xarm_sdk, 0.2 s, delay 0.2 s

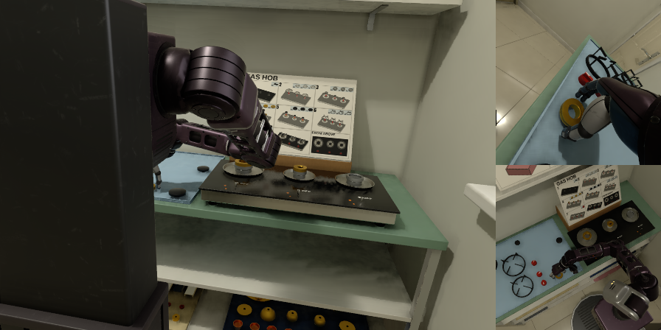R 400 124 27, -1 0 -100, 9 100 0, 60, tips 12 3 104, 20 76 105, 5 76 105, -8 34 55, -18 33 50. Base. Camera -439 -295 417, 94 13 -33, 15 -99 6
arm.set_servo_cartesian([400.2, 123.7, 27.2, -179.9, -0.4, 174.8])
arm.set_gripper_position(634)
arm.move_thumb(12.1, 3.3, 104.3)
arm.move_index(20.2, 75.9, 105.3)
arm.move_middle(5.2, 76.1, 105.5)
arm.move_ring(-8.0, 33.9, 55.0)
arm.move_little(-17.6, 32.8, 50.0)
base.move(0.0, 0.0, 0.0)

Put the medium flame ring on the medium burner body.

arm.set_servo_cartesian([399.9, 123.4, 22.5, -179.9, -0.4, 174.8])
arm.set_gripper_position(618)
arm.move_thumb(12.2, 6.2, 104.3)
arm.move_index(20.2, 73.5, 105.3)
arm.move_middle(5.1, 73.7, 105.5)
arm.move_ring(-8.1, 33.8, 54.4)
arm.move_little(-17.8, 32.7, 50.0)
base.move(-0.1, -0.1, 0.0)
